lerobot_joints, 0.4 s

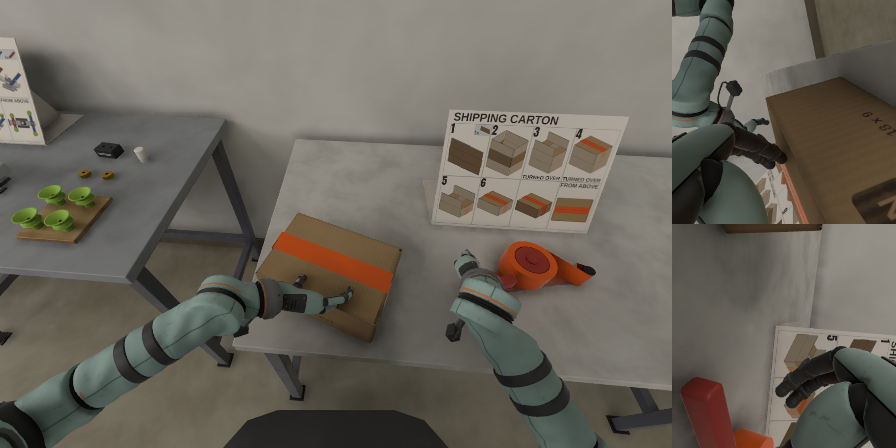R joints 3 23 -19 128 8 -100 25, 412 -298 99, 19 -68 -71, 97 26 1, 49, tips 13 9 104, 18 70 105, 3 70 105. L joints 19 39 -43 123 61 -43 -66, 385 22 114, 74 -36 -56, 39 92 -7, 81, tips 11 7 102, 17 -83 106, 3 -90 105. Torso joints 277. Base. Head 0 45. Camera 117 -1 621, 64 0 -76, 0 -100 0
{"right_j1.pos": 3.1, "right_j2.pos": 22.8, "right_j3.pos": -19.0, "right_j4.pos": 128.0, "right_j5.pos": 7.6, "right_j6.pos": -100.4, "right_j7.pos": 24.5, "right_grip.pos": 60, "right_thumb_x.pos": 12.6, "right_thumb_y.pos": 8.6, "right_thumb_z.pos": 104.3, "right_index_x.pos": 17.8, "right_index_y.pos": 69.9, "right_index_z.pos": 105.2, "right_middle_x.pos": 3.5, "right_middle_y.pos": 69.9, "right_middle_z.pos": 105.2, "left_j1.pos": 19.3, "left_j2.pos": 38.9, "left_j3.pos": -42.5, "left_j4.pos": 123.4, "left_j5.pos": 61.4, "left_j6.pos": -43.0, "left_j7.pos": -65.9, "left_grip.pos": 100, "left_thumb_x.pos": 11.0, "left_thumb_y.pos": 7.0, "left_thumb_z.pos": 102.2, "left_index_x.pos": 17.5, "left_index_y.pos": -82.8, "left_index_z.pos": 105.6, "left_middle_x.pos": 3.4, "left_middle_y.pos": -89.6, "left_middle_z.pos": 105.4, "t1.pos": 276.7, "forward.pos": 0.0, "left.pos": 0.0, "turn_left.pos": 0.0, "pan.pos": -0.1, "tilt.pos": 44.7}

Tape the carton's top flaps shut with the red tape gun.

{"right_j1.pos": 2.3, "right_j2.pos": 25.8, "right_j3.pos": -18.8, "right_j4.pos": 124.1, "right_j5.pos": 6.6, "right_j6.pos": -94.3, "right_j7.pos": 25.3, "right_grip.pos": 60, "right_thumb_x.pos": 12.5, "right_thumb_y.pos": 9.2, "right_thumb_z.pos": 104.3, "right_index_x.pos": 17.9, "right_index_y.pos": 69.7, "right_index_z.pos": 105.2, "right_middle_x.pos": 3.5, "right_middle_y.pos": 69.4, "right_middle_z.pos": 105.1, "left_j1.pos": 19.4, "left_j2.pos": 38.7, "left_j3.pos": -42.9, "left_j4.pos": 122.6, "left_j5.pos": 60.9, "left_j6.pos": -43.7, "left_j7.pos": -65.9, "left_grip.pos": 81, "left_thumb_x.pos": 16.8, "left_thumb_y.pos": 6.6, "left_thumb_z.pos": 102.3, "left_index_x.pos": 24.5, "left_index_y.pos": -72.8, "left_index_z.pos": 107.6, "left_middle_x.pos": 2.8, "left_middle_y.pos": -89.3, "left_middle_z.pos": 105.7, "t1.pos": 276.3, "forward.pos": 0.0, "left.pos": 0.1, "turn_left.pos": 0.0, "pan.pos": 0.0, "tilt.pos": 44.7}
